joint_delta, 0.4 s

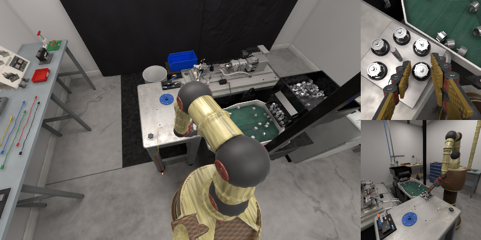R joints -6 14 72 85 -101 33 -15, 501 -99 56, 29 -51 -81, -87 -50 0, 35. Torso joints 411. Base. Camera 43 170 1038, 50 -17 -85, -32 -95 0

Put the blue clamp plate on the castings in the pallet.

R499450445570545493438509 B500500500
